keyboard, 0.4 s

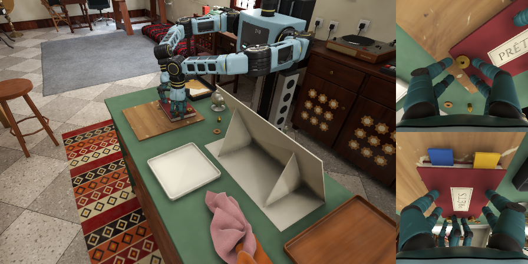R -121 565 979, 19 92 -35, 88 0 48, 81, tips 19 -48 131, 19 48 131, -19 48 132, -19 -48 131. L -85 570 859, -1 100 0, 16 0 99, 33, tips 18 25 131, 19 -24 131, -19 -23 131, -19 23 131. Base. Camera 621, 0 62 78, 100 0 0

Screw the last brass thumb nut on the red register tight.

R> x15 index 0 0 1 L> a9 f1 w14 q51
